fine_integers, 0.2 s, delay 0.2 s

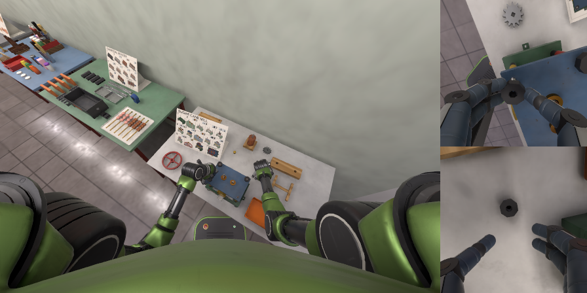R 468 -265 76, -5 6 -100, -80 60 8, 49, tips 0 -34 146, 12 33 146, -12 33 147. L 375 61 247, 0 -1 -100, 60 -80 0, 23, tips 0 21 145, 12 -18 147, -12 -19 146. Base. Head 0 60. Camera 99 -1 1094, 50 0 -87, 0 -100 0
46832,-26457,7618,13926,-27965,-1195,4941,0,-3366,14577,1151,3303,14641,-1151,3266,14691,37460,6122,24719,29764,9917,-82,2316,0,2138,14505,1152,-1839,14651,-1151,-1937,14635,0,0,0,-10,10457

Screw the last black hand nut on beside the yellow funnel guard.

45009,-29067,6204,15764,-27194,-54,4974,0,-3362,14582,1151,3393,14638,-1151,3316,14688,37465,6129,24732,29764,9918,-76,809,0,1028,14156,1152,-997,14406,-1151,-825,14239,5,-3,-1,2,10459
